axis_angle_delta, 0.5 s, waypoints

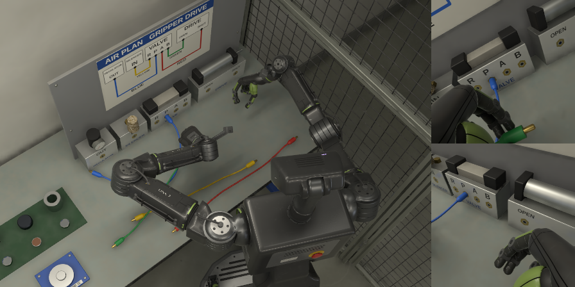R 592 -14 117, -49 31 -81, 73 65 -19, 30, tips 15 25 124, 24 70 125, 6 70 125, -10 40 66, -21 39 59. L 470 189 97, 14 -15 -98, -90 -43 -7, 11, tips 15 -33 124, 24 -59 125, 6 -58 125, -10 -43 56, -22 -42 51. Base. Camera -457 456 1856, 45 -17 -88, -23 -97 6

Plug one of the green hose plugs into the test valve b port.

right position: 0.6 -0.6 -0.3; rotation: 0.75 0.66 -0.09 0.5; gripper: 3.0; thumb: 0.0 0.0 0.0; index: 0.0 0.0 0.0; middle: 0.0 0.0 0.0; ring: 0.0 0.0 -0.1; little: 0.0 0.0 0.0
left position: 0.4 -0.7 -0.1; rotation: 0.80 0.59 -0.10 0.5; gripper: 0.0; thumb: 0.1 -1.1 -0.3; index: -0.1 0.6 -0.2; middle: 0.0 0.5 -0.2; ring: 0.0 0.0 0.0; little: 0.1 0.1 0.0
base: 3.6 -3.4 -0.2
